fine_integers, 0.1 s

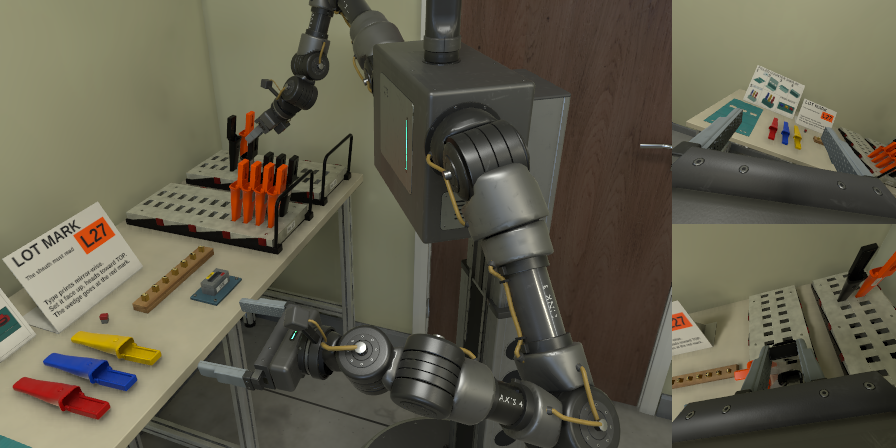R 377 -614 280, 63 -42 -65, -56 -83 0, 35. L 468 337 336, 84 -53 -7, -51 -84 16, 110. Base. Camera 419 1010 871, -14 -86 -49, -98 18 -4
37710,-61356,28017,25380,-7730,11586,3470,46769,33732,33557,19613,-3925,17416,11000,0,0,0

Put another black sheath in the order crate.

38024,-60593,27076,25403,-7741,11601,0,46767,33684,33568,19609,-3931,17416,11000,-27,2,0
